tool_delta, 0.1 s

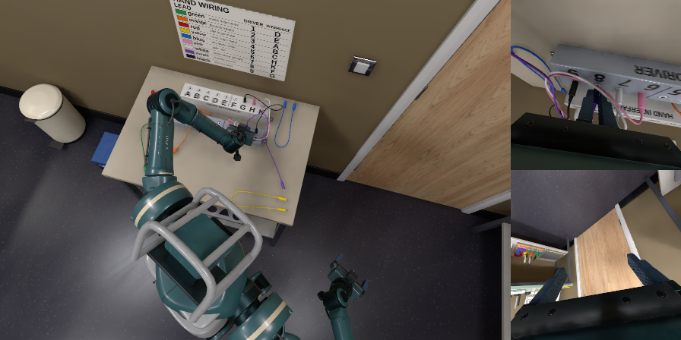R 387 1245 91, 52 71 48, -68 0 73, 110. L -1 1275 671, 24 71 66, -94 0 34, 10. Base. Camera 1344, 3 93 35, 100 -3 0

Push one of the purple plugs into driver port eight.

R500500500 L503501505500500500490 B500500500
